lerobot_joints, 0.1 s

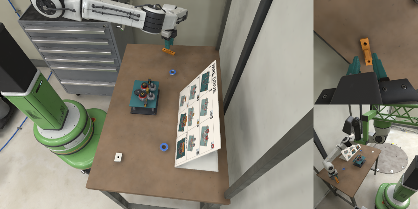R joints -2 72 -111 66 -99 64 -77, 736 337 60, 0 0 -100, -50 -87 0, 32. Torso joints 608. Base. Camera 780 -702 935, -9 55 -83, 100 7 -6
{"j1.pos": -2.0, "j2.pos": 72.3, "j3.pos": -111.0, "j4.pos": 65.9, "j5.pos": -98.9, "j6.pos": 64.0, "j7.pos": -76.6, "grip.pos": 34, "t1.pos": 607.9, "forward.pos": 0.0, "left.pos": 0.0, "turn_left.pos": 0.0}

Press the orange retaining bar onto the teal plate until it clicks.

{"j1.pos": -2.6, "j2.pos": 70.6, "j3.pos": -111.7, "j4.pos": 64.2, "j5.pos": -99.5, "j6.pos": 62.6, "j7.pos": -77.7, "grip.pos": 34, "t1.pos": 607.9, "forward.pos": 0.0, "left.pos": 0.0, "turn_left.pos": 0.0}
